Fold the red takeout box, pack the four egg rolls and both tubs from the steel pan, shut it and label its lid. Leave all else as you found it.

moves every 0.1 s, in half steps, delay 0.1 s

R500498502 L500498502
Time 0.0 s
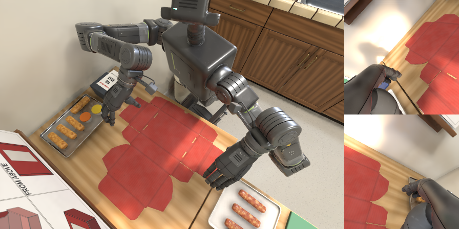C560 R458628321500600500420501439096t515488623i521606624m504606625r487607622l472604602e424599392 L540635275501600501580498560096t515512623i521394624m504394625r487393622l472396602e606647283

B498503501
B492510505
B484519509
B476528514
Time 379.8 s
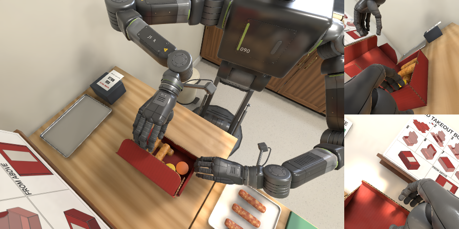C560 R489606287479584450458446427051t515514624i521580625m504580625r488581621l473582610e460575391 L532654278451587513583550476049t515485624i521420625m504421625r488420622l473419609e646631291

R482474467561508467500e535446435 Lm500505500
R484478466561508467500e544456423
R484480468558506470500
R484482468550506473500 Lm500504500
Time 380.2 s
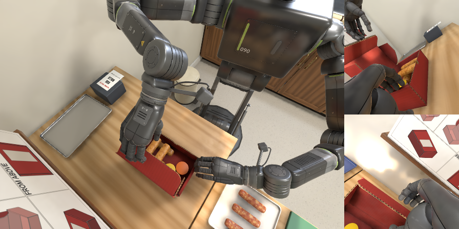C560 R485601281499600492446493416051t515514624i521580625m504580625r488581621l473582610e467563378 L532654278451587513583550476049t515485624i521420625m504421625r488420622l473419609e646630291

R480494465541506477500
R472508458530504485500
R467520453523502490500
R476518466513502494500
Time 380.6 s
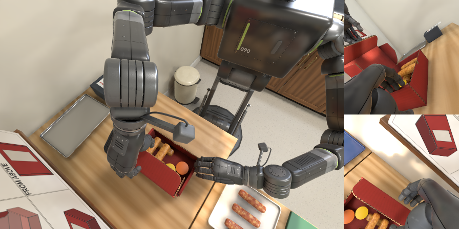C560 R482600274517596523445528421051t515514624i521580625m504580625r488581621l473582610e480561360 L532654278451586513583550476049t515485624i521420625m504421625r488420622l473419609e646630291

hold
R494500501 Lm499504500
hold
R496498503
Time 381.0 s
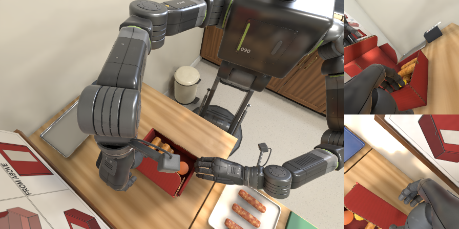C560 R479603269520594529446535423051t515514624i521580625m504580625r488581621l473582610e486564352 L532654278451586513583550476049t515485624i521420625m504421625r488420622l473419609e646630291

hold
R500504502t500504500i500496500m500496500r500496500l500499499 Lm500504500
R506524509i500498500m500499500r500495500l500495499
R509544515t500501500i500499500r500499500l500499500
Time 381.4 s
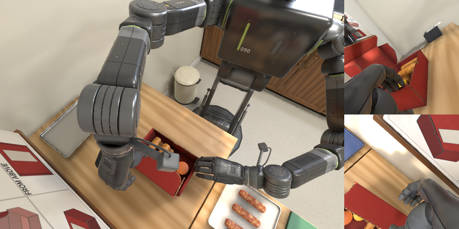C560 R479603269520594528446534423050t515514624i521579625m504579625r488580621l473581610e486564352 L532654278451586513583550476049t515485624i521420625m503421625r488420622l473419609e646630291

R509550517t500501500i500499500m500499500r500498500l499497500
R507548519t500510498i500494499m500496499e475516521
R509548519t501519497i500489499m500494499r500498500l500498500e477514522
R512550520t501522496i500489498m500494499 Lm501504501
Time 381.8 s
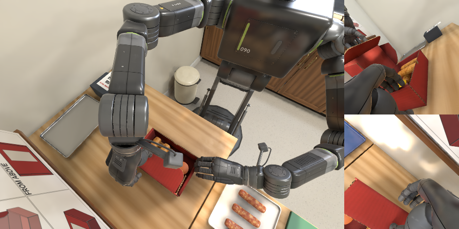C560 R481613272519594528446534423044t515517624i521576625m504577625r488577621l472577609e481568356 L532654278452586513583550476049t515485624i521420625m504421625r488420622l473419609e646630291

R512550520t500496501i500502501m500500501r500497500l500499500
R514546524498500500500t500490502i500506501r500499500l499500500
R522536535494500503500t500488502i500507501l500501500
R530522542493500505500t500493501i500503500r500501500l500501500
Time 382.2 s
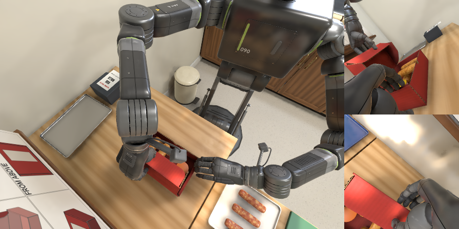C560 R484623277519594527445533423041t515518625i521575626m504574625r488574621l472577609e474572363 L532654278451586513583550476050t515485624i521420625m505420626r488420622l473419609e646631291

R532514545491500506500t500498500i500500499
R528512542491500506500t500501500i500499500 L506508501m499505500
R522510531493500505500t500505499r500498500l500497500e484494527 L518504497
R514508520495500505500t501513499i500496500m500495499r500495500l500494500 L528500495m500505499
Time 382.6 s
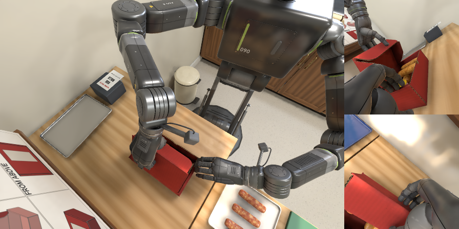C560 R490626285515597521444525421052t515511625i521577625m504578626r488575621l472578609e469571370 L532654278452587513583550476050t515485624i521420625m504419626r488420622l473419609e647630291

R511508514495500505500 L533496492
R511510514493500505500r500499500 L528486487499500494500m500499499
R514512520487500508500r500499500 L515468471495500483500m500497500
R516516524482500513500t500509499i500496500m500494499 L501452457491500471500m500496500
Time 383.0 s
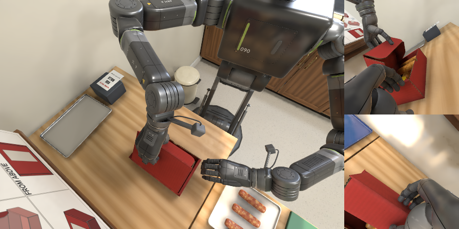C560 R491628287511598516443520420047t515514625i521576625m504577626r488573622l473572609e468571373 L538654276454588513584548476048t515485624i521420625m504424625r488420622l473419609e651629291

R517520526478502516500 L493444448490500465500
R514520522480502514500i500496499 L494452454493500469500
R509512515489500508500 L498470474495498483500
R505504507496500503500r500498500 L501488492
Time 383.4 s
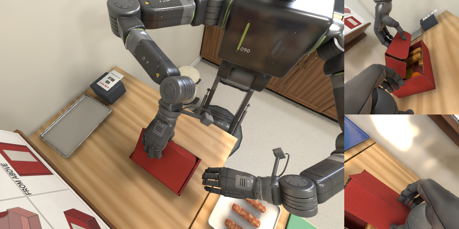C560 R494631291501600502442502419046t515515625i521576626m504577626r488573622l473572609e465573377 L538644266474596507593527474050t515485624i521420625m504420625r488420622l473418609e643616283

hold
hold
R508514513487500508500
R516530524475500519500r500498499
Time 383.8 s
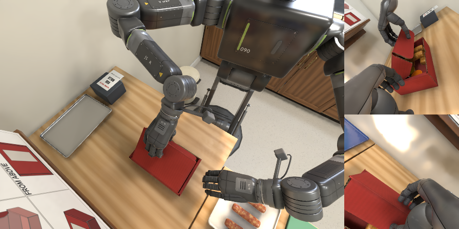C560 R494632291500600500442500418045t515516625i521575625m504577626r487573622l473572609e465573378 L538643264476597506593525474050t515485624i521420625m504420625r488420622l473418609e642614282

R519540529467500522500m500496499r500498499e493528507 Le498500498
R517538526469500522500m500495499
R511524516480500514500r500499500
hold
